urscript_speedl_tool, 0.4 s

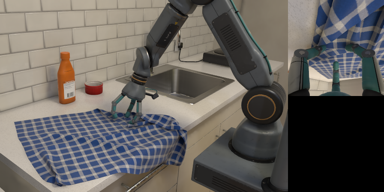R -51 479 1007, -30 95 -8, -22 -15 -96, 59, tips 0 -38 146, 32 19 147, -33 19 146. Camera 1412, 2 36 93, 100 -5 0

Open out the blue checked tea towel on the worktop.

speedl(in_tool([0.003, 0.000, 0.002, 0.00, 0.00, 0.00]), a=5)
rq_move(163)
set_thumb([0.000, 0.013, -0.004])
set_index([-0.016, -0.010, -0.006])
set_middle([0.018, -0.010, -0.005])
